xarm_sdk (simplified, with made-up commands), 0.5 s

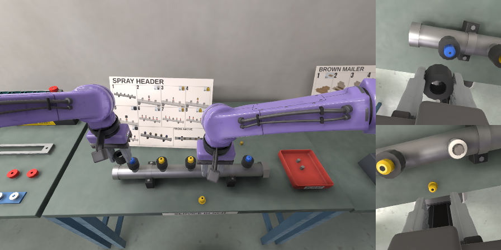R 397 -71 151, 0 1 -100, -1 -100 -1, 33. L 426 205 182, 0 0 -100, 0 -100 0, 36. Base. Head 0 46. Camera 130 0 624, 70 0 -72, 0 -100 0
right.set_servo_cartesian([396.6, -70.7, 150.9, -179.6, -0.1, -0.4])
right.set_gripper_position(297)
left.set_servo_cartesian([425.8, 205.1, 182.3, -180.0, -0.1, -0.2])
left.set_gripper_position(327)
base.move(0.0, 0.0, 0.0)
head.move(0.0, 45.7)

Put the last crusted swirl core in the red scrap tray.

right.set_servo_cartesian([457.4, -109.8, 144.4, -179.9, 0.1, -0.4])
left.set_servo_cartesian([426.2, 205.0, 181.8, -179.9, 0.0, -0.2])
left.set_gripper_position(0)
base.move(-0.1, 0.0, 0.0)
